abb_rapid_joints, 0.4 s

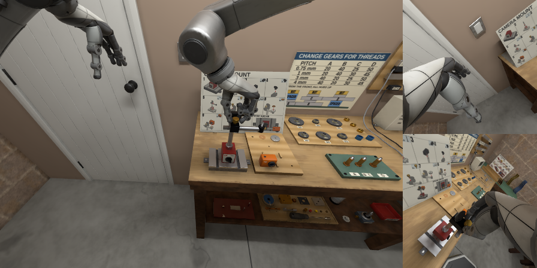R joints 132 38 -112 94 -67 98 -39, 526 -77 230, 0 0 -100, 23 -97 0, 17, tips 16 34 134, 26 66 135, 7 68 135, -11 44 70. L joints 75 68 -24 119 80 -110 58, 584 292 354, 0 0 -100, -100 0 0, 104, tips 9 10 133, 25 -112 135, 7 -113 135, -11 -113 131. Torso joints 646. Base. Camera 139 6 485, 77 4 -64, 5 -100 0
T_ROB_R: MoveAbsJ [131.7,38.5,-111.7,94.1,-67.5,97.7,-38.7], vmax, fine, tool0;
T_ROB_R: g_MoveTo 16.7;
T_ROB_R: Set_thumb [15.8,34.2,134.4];
T_ROB_R: Set_index [25.8,65.8,135.2];
T_ROB_R: Set_middle [7.0,68.4,134.9];
T_ROB_R: Set_ring [-10.7,43.6,70.0];
T_ROB_L: MoveAbsJ [74.6,68.4,-24.2,118.8,79.8,-109.6,58.4], vmax, fine, tool0;
T_ROB_L: g_MoveTo 103.7;
T_ROB_L: Set_thumb [8.8,9.9,133.1];
T_ROB_L: Set_index [24.9,-112.5,134.8];
T_ROB_L: Set_middle [6.5,-112.6,135.3];
T_ROB_L: Set_ring [-11.4,-113.2,131.3];
Set_torso [646.1];
Set_base [0.0,0.0,0.0];

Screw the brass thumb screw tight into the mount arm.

T_ROB_R: MoveAbsJ [130.1,35.1,-116.6,85.3,-54.7,103.6,-21.7], vmax, fine, tool0;
T_ROB_R: g_MoveTo 0.0;
T_ROB_R: Set_thumb [17.4,51.6,128.9];
T_ROB_R: Set_index [24.7,59.1,133.1];
T_ROB_R: Set_middle [6.1,61.5,132.5];
T_ROB_R: Set_ring [-10.7,43.4,69.1];
T_ROB_L: MoveAbsJ [74.6,68.4,-24.2,118.8,79.7,-109.5,58.4], vmax, fine, tool0;
